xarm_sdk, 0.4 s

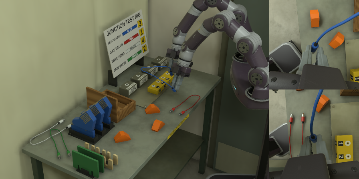R 463 -180 200, 18 39 -90, 92 -40 1, 15. L 451 -9 198, 28 29 -91, 70 -71 -1, 14. Base. Camera 602 1967 1381, 3 -85 -52, -100 -3 0
right.set_servo_cartesian([462.6, -179.7, 200.0, 179.4, -25.4, 66.9])
right.set_gripper_position(132)
left.set_servo_cartesian([450.9, -8.6, 197.7, -179.4, -24.2, 44.4])
left.set_gripper_position(129)
base.move(0.0, 0.0, 0.0)

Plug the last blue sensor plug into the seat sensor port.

right.set_servo_cartesian([462.8, -179.7, 200.0, 179.4, -25.3, 66.9])
right.set_gripper_position(0)
left.set_servo_cartesian([451.1, -8.6, 197.7, -179.4, -24.1, 44.4])
left.set_gripper_position(0)
base.move(1.2, 3.3, -2.9)
